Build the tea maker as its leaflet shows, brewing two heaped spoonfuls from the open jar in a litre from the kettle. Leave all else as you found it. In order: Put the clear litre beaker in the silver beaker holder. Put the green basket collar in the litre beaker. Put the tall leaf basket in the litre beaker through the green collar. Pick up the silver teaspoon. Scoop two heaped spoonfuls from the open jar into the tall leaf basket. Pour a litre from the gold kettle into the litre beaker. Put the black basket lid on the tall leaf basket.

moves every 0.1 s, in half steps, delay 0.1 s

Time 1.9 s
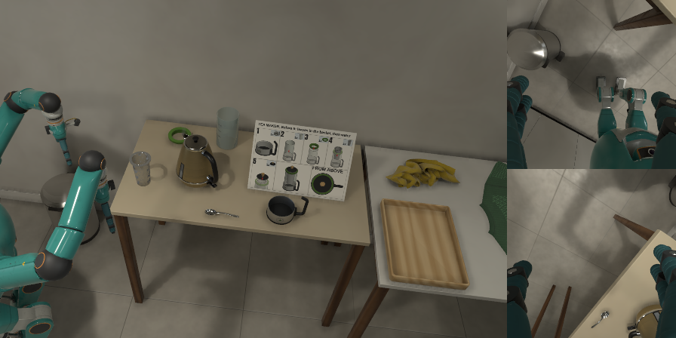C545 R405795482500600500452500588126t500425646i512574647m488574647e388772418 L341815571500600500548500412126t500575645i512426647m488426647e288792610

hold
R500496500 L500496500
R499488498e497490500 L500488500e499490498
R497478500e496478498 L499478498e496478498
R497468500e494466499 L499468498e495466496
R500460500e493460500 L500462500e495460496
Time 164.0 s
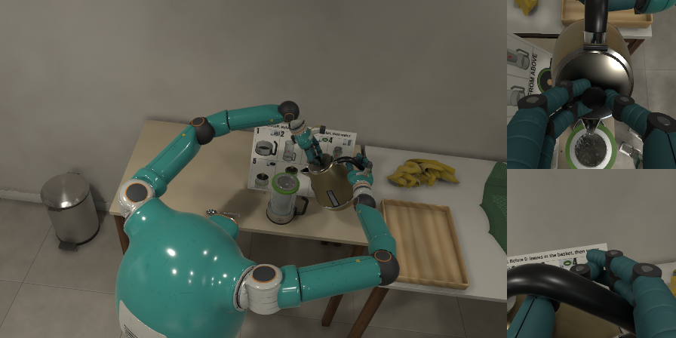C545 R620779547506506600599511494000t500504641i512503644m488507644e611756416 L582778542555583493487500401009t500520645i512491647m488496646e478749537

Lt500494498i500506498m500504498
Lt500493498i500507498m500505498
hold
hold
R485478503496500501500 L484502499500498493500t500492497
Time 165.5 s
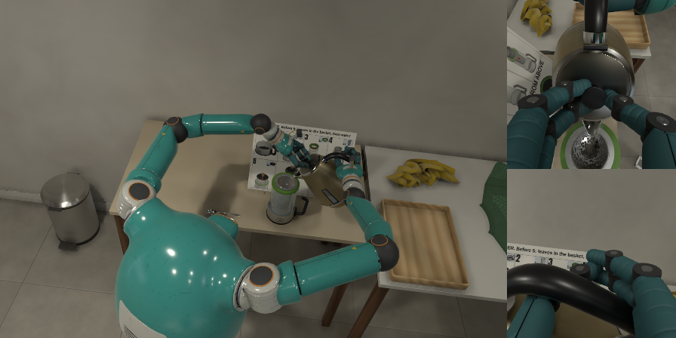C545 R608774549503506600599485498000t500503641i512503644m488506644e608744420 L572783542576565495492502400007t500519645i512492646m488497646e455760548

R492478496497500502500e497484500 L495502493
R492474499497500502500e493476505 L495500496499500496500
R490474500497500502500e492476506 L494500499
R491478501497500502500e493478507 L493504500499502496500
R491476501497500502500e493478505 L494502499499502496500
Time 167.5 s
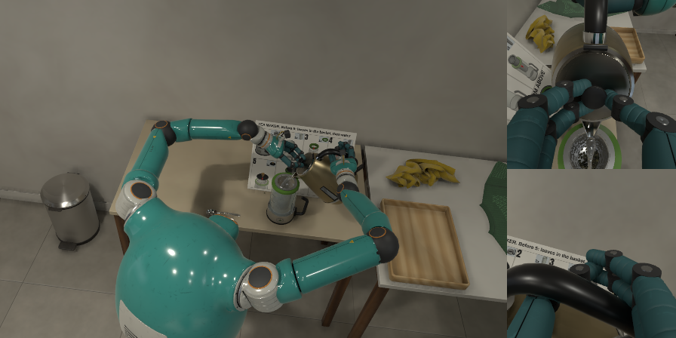C545 R602769550503507600595469499000t500503641i512503644m488505644e606737422 L568783543586551494492501400007t500519645i512492646m488498646e444767550

R492478499497500502500e492478506 L496508498500500497500
Re492482503 L497504500
R497476500 L499502498
hold
Lt500491497i500507498
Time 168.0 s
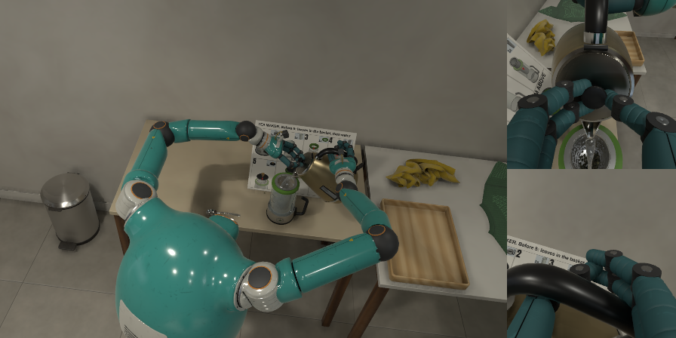C545 R601768550503506600594467499000t500503641i512503644m488505644e605735422 L567783543587549494492502400007t500519645i512492646m488498646e443768550

hold
hold
hold
hold
hold
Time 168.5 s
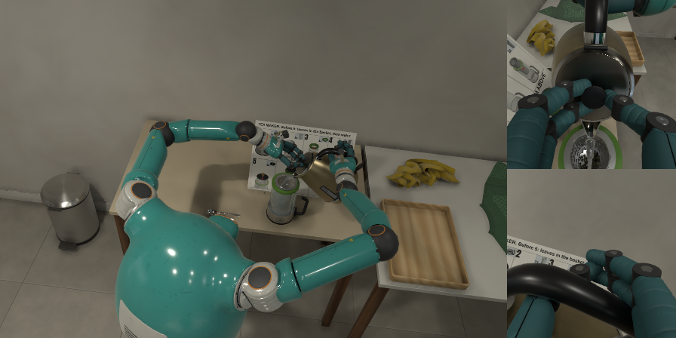C545 R602768550504506600594467499000t500503641i512503644m488505644e605735422 L567783543587549494492502400007t500519645i512492646m488498646e443768550

R496480501496500505500
hold
hold
R496480498
hold
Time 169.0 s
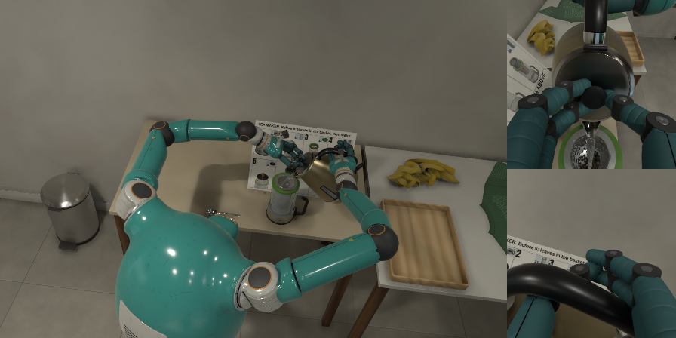C545 R601768550504507600594467499000t500503641i512503644m488505644e605735422 L567783543587549494492502400006t500518645i512492646m488498646e443768550

hold
hold
hold
hold
hold
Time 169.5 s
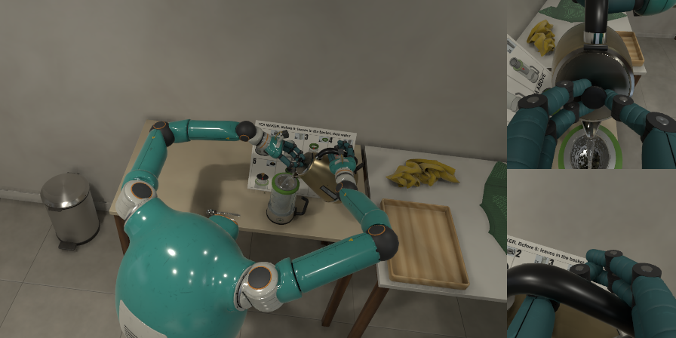C545 R601768549504507600594467499000t500503641i512503644m488505644e605735422 L567783543587549494492502400006t500518645i512492646m488498646e443768550

hold
hold
hold
hold
hold
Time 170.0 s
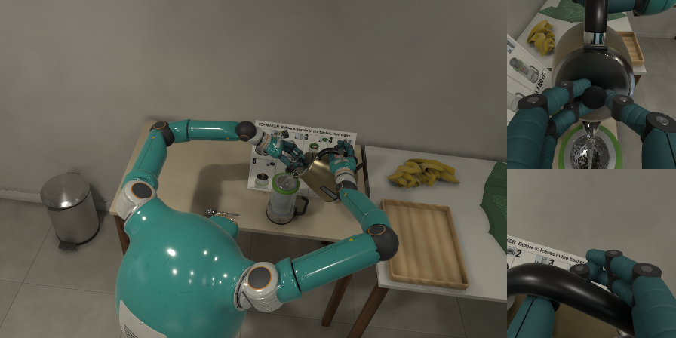C545 R601768549504507600594467499000t500503641i512503644m488505644e605735422 L567783543587549494492502400006t500518645i512492646m488498646e443768550

hold
hold
hold
hold
hold
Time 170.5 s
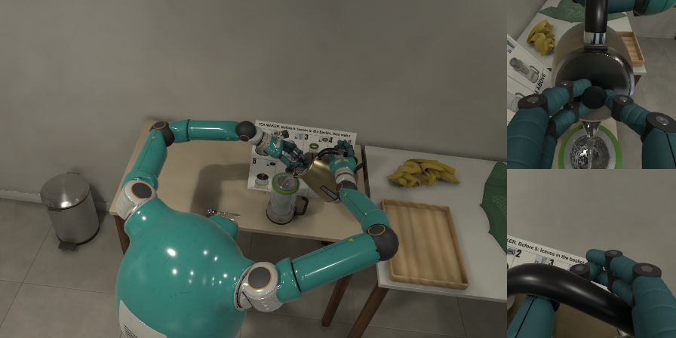C545 R601768549504507600594467499000t500503641i512503644m488505644e605735422 L567783543587549494492502400006t500518645i512492646m488498646e443768550

hold
hold
hold
hold
hold
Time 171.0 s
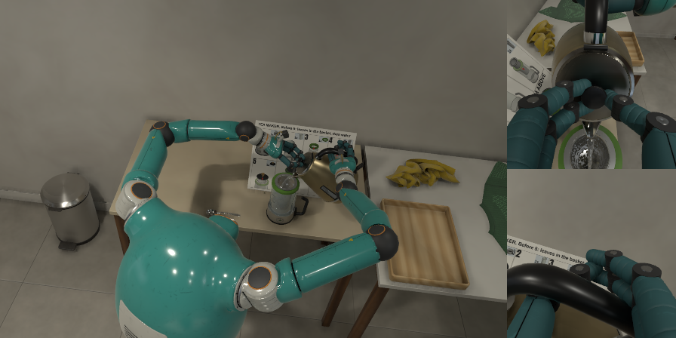C545 R601768549504507600594467499000t500503641i512503644m488505644e605735422 L567783543587549494492502400006t500518645i512492646m488498646e443768550

hold
hold
hold
hold
hold
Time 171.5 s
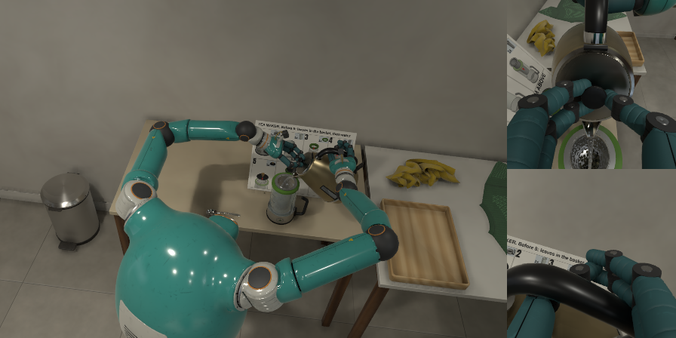C545 R601768549504507600594467499000t500503641i512503644m488505644e605735422 L567783543587549494492502400006t500518645i512492646m488498646e443768550

hold
hold
hold
R494480499498500504500 L497506500500500500500
R490478500497500502500 L496508498499500498500e494500499
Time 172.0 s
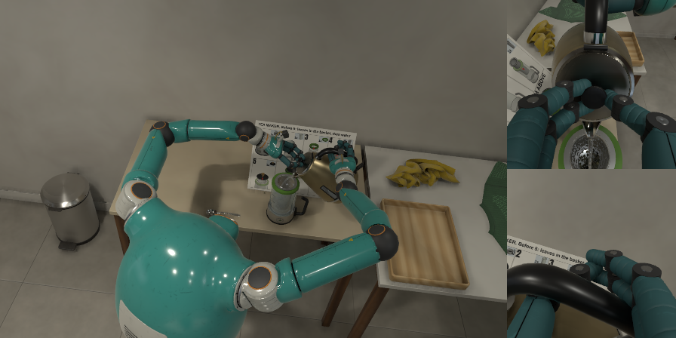C545 R601768549504507600594467499000t500503641i512503644m488505644e605735422 L567783543587549494492502400006t500518645i512492646m488498646e443768550

R490478500496500501500 L494508499498500497500
R490476500496500501500 L496508501499500496500
R490480500497500502500 L496510501
R491480501497500502500 L496508501500500497500
R490478500496500501500
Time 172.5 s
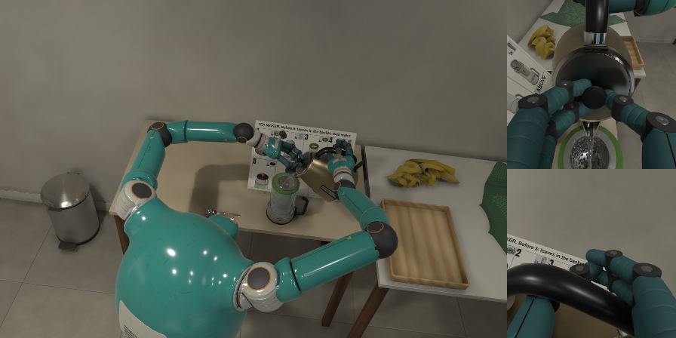C545 R600767550504506600593462499000t500503641i512503644m488505644e604732423 L566783543589544494492502400006t500518645i512492646m488498646e440769550

R490476500496500501500 L496508498498500497500
R488478501496500501500 L494506499498500497500
R488480501 L494508499500500497500
R487478499497500502500 L496506501500500497500
R487478499496500501500 L496506498498500497500
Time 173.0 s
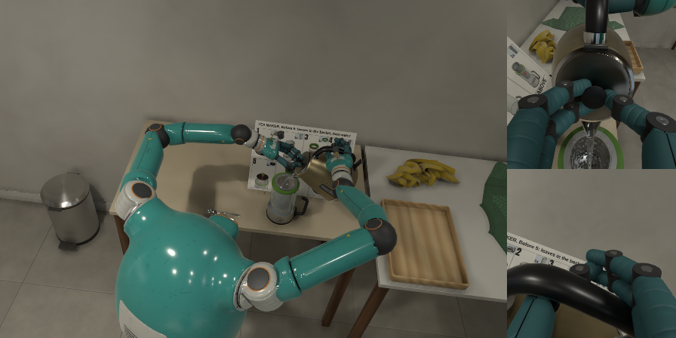C545 R598765550504507600591459499000t500503641i512503644m488505644e603730424 L565783543591541494492502400006t500518645i512492646m488498646e438771550

R487478499496500501500 L496508498498500497500
R487478499496500501500 L497508500500500497500
R487478499496500501500 L497508500500500497500
R487478499497500502500 L494508499499500496500
R488478501497500502500 Lt500490496i500506498m500504498
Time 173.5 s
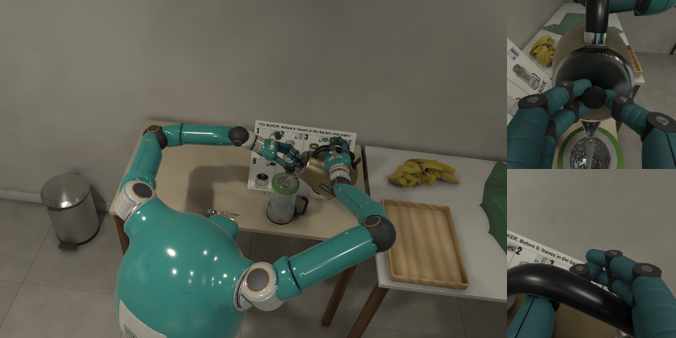C545 R596764550504507600589455499000t500503641i512503644m488505644e602728424 L564783543593537494492502400006t500519645i512492646m488498646e436773550

R487476502496500501500 L496506498499500498500
R487476502497500500500 L496506498499500496500
R486480500496500501500 L496506498
R488480501496500501500 L496506498499500498500
R487478502496500501500 L497504500499500496500
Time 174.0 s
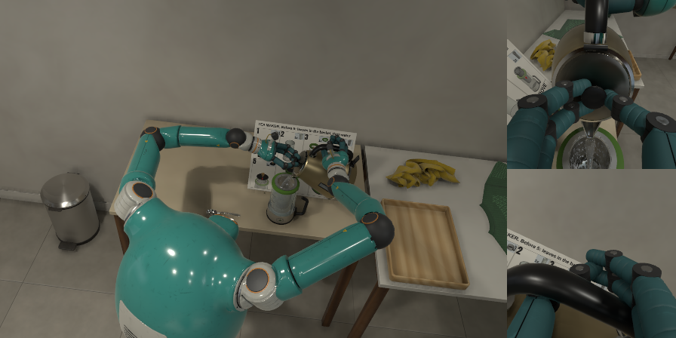C545 R594763550505507600587451500000t500503641i512503644m488505644e600726425 L563783543594533494493501400006t500518645i512492646m488498645e434775550

R487480502496500501500 L497508500
R486480500496500501500 L494508499500500497500
R487480499496502501500 L496506498499500496500
R487478499497502500500
R486480500497500500500 L499508498499500498500
